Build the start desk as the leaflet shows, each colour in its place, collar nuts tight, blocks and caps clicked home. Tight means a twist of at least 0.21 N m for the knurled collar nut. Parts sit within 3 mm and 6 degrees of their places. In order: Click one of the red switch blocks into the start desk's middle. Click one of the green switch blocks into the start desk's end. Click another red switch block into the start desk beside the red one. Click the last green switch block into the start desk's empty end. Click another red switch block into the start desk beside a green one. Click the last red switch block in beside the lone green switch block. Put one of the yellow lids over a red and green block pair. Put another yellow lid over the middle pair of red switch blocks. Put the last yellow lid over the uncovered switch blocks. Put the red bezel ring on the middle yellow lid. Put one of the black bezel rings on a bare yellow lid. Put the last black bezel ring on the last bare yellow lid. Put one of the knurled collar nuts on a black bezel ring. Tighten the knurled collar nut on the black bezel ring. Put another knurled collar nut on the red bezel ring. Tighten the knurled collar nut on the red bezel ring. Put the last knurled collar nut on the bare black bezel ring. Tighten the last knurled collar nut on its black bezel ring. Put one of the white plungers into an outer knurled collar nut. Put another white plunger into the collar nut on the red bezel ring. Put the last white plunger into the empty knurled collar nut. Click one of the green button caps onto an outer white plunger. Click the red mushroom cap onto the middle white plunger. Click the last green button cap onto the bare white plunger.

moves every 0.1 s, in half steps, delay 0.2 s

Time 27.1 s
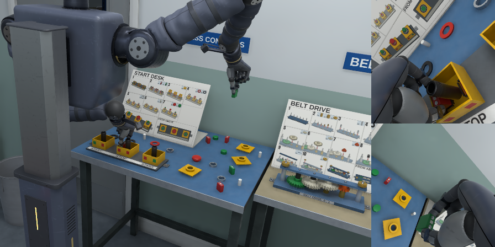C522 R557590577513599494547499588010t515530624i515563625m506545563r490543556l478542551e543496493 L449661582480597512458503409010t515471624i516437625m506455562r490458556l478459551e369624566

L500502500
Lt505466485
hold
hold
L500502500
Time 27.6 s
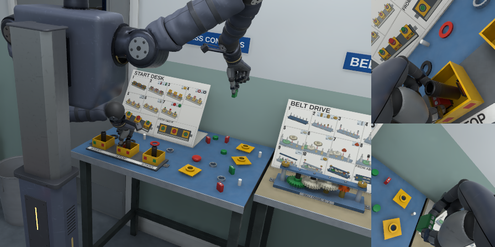C522 R557590577513599494547499588010t515530624i515563625m506545563r490543556l478542551e543496493 L449661582480597512458503409010t516471624i516437625m506455562r490458556l478459551e369624566

L500504500
L500506500
L498508499
L498510499
L498512499
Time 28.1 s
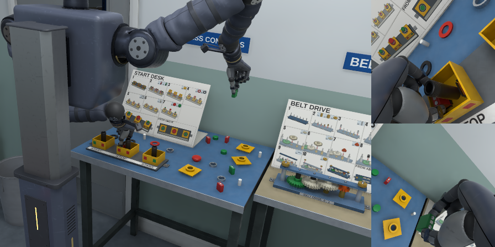C522 R557590577513599494547499588010t515530624i515563625m506545563r490543556l478542551e543496493 L449662582480597512458503409010t516471624i516437625m506455562r490458556l478459551e368624566

hold
hold
L498502499
L498496499
hold
L500496500
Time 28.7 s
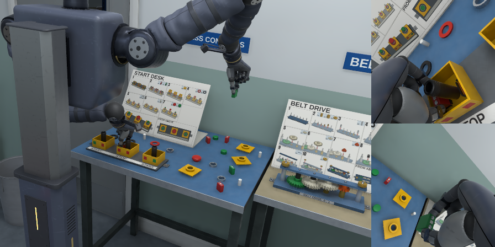C522 R557590577513599494547499588010t515530624i515563625m506545563r490543556l478542551e543496493 L449662582480597513458503409010t516470624i516436625m506455562r490458556l478459551e368624566

Rt505536484
hold
Lt503474490i504526489
Lt501491498i501509498
L501494498t500501500i499499500
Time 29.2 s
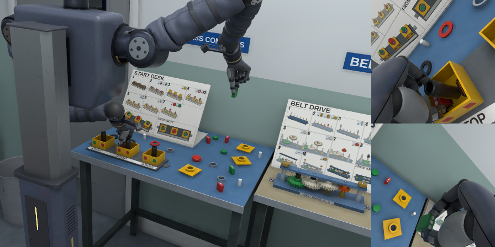C522 R557590577513599494547499588010t515530624i515563625m506545563r490543556l478542551e543496493 L449662582480597512458503409010t516471624i516437625m506455562r490458556l478459551e368624566

L504494497t499502500i498498500
L503494499498500499500t499503499i499498499
L503494499494500490500t500504499i500497499
L500496500489500483500t499505500i499495500m500501505r500500503l500501502
L499500502486500479500i499496500m500502507r500501504l500502505
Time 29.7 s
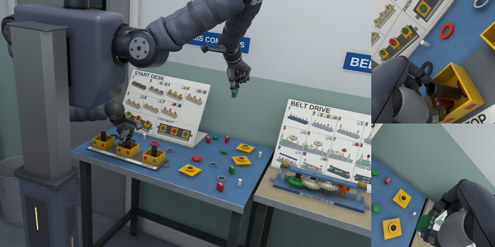C522 R557590577513599494547499588010t515530624i515563625m506545563r490543556l478542551e543496493 L449661582481598511458503409014t516474624i516433625m506455562r490458556l478459551e368624566

L501502503488500480500t499504501m500502507r500500505l500501504
L501502503493500487500t499504501i499496500m500500506r500500504
Li499495501m500500505r500500503l501500502
L500502500t500504501i499494501m500500502
Li499493501m500500502r500500502l500500502
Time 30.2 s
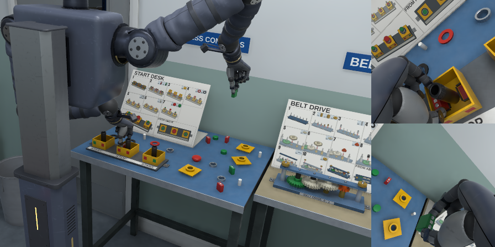C522 R557590577513599494547499588010t515530624i515563625m506545563r490543556l478542551e543496493 L450660582497600502458501409016t515476624i515433624m506457572r490458562l478460556e361623566

Lt501499501i500500501r500502503l500501503
L499504502t501496501i500502501
Lt501495500i500503500
L499506502t500493500i500505500
Lt500499499i500505500
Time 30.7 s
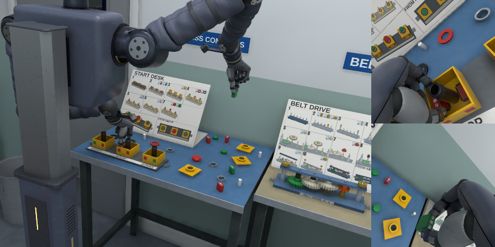C522 R557590577513599494547499588010t515530624i515563625m506545563r490543556l478542551e543496493 L450661582497600502458501409013t515474625i515434626m506457574r490460566l479461560e361623566

L498504504t500496499i500502500
Lt500495499i500502499m500500498r500499498l500499498
L499504502
Lm500500497r500499498l501499498
Lt500495499r500500498
hold
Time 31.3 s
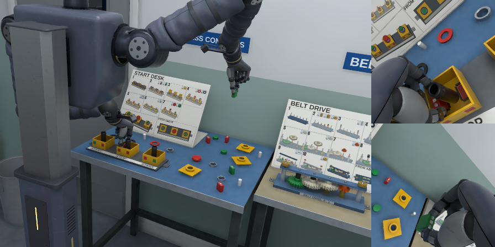C522 R557590577513599494547499588010t515530624i515563625m506545563r490543556l478542551e543496493 L450661582497600502458501409012t515473625i515436625m507457572r490459564l478460558e361623566

Lt501492498i501504499l500500499
Lt501481494i502515495m500500499r500500499
Lt503469488i505526489m500500497r500499498l500500498
L499504502t504463484i506533484r500500497l500500498
L499506502m500500497r500500497l500500498
Lm500500497r500500497l500499498e498498508
L501510503m500500497l500499498
L501512503m500500497r500499498l500499498
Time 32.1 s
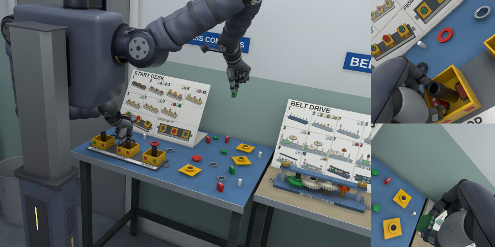C522 R557590577513599494547499588010t515530624i515563625m506545563r490543556l478542551e543496493 L450661582497600502459501409009t515471624i516437625m507457568r490459560l479460555e361623565

L501514503
hold
Lm500499499r499499499l500499499
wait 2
L501508503t503470489i504526489m500499499r500499499l500500499
L500504504t502478493i503519493
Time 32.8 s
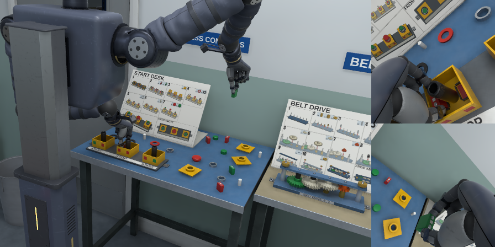C522 R557590576513599494547499588010t515530624i515563625m506545563r490543556l478542551e543496493 L450661582497600503459501409010t515471624i516437625m507456563r490458557l478458552e361623566

L500502504t501482495i502515495
L501500503t501485496i502511497
L501498503t500488497i500509498
L499496502t500489497i500507498
Lt500491498i500506498
Lt500492498m500500501r500500501l501500501
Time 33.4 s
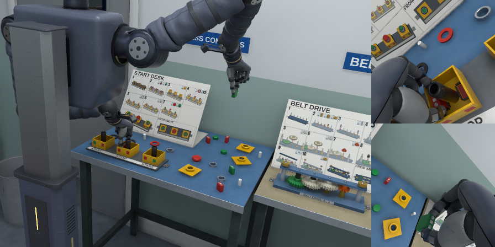C522 R557590577513599494547499588010t515530624i515563625m506545563r490543556l478542551e543496493 L450661582496600502459500409012t516472625i516436625m507455562r490457556l478458551e361623566

Lt500493499i501506499m500501502l501501501
Li501505499r500501502l501501502
Lt500492498i501507498m500501503r500501502
L501498503t501487496i502512496m500500501
L501494503t501485496i502515496r500500499
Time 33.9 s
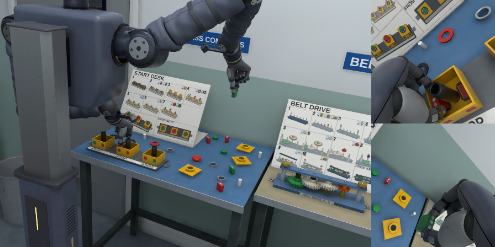C522 R557590577513599494547499588010t515530624i515563625m506545563r490543556l478542551e543496493 L450661582496600502458501409012t515472625i515435626m507456564r490457557l478459552e361623567

L500492500t501484496i502514496m500499498r500499498l500500499
L500492500
L500494500t501485496l500499499
Ll500499499
hold
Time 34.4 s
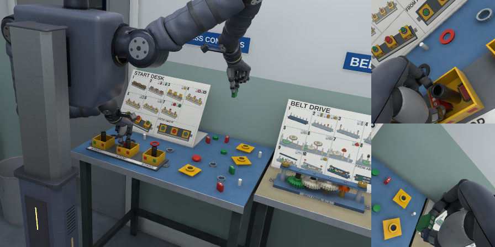C522 R557590577513599494547499588010t515530624i515563625m506545563r490543556l478542551e543496493 L450659583496600502458501409011t515471624i515436625m507455564r490457557l478459552e361623567

hold
L499504497
L499508497
L499508497
L499506497
L500506500
